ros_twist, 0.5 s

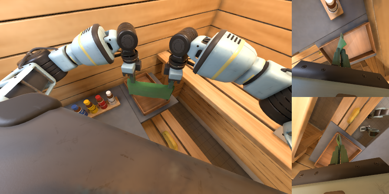R 518 22 972, 0 0 -100, -99 -17 0, 5. L 490 213 972, 0 1 -100, 99 17 0, 4. Base. Head 20 54. Camera 167 25 1334, 55 20 -81, 34 -94 0

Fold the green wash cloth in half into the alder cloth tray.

right_twist: {linear: {x: 0.000, y: 0.000, z: 0.000}, angular: {x: 0.00, y: 0.00, z: 0.00}}
right_gripper: {position: 0.000}
left_twist: {linear: {x: 0.000, y: 0.000, z: 0.000}, angular: {x: 0.00, y: 0.00, z: 0.00}}
left_gripper: {position: 0.000}
cmd_vel: {linear: {x: 0.000, y: 0.000}, angular: {z: 0.000}}
head: {pan: 0.00, tilt: 0.00}
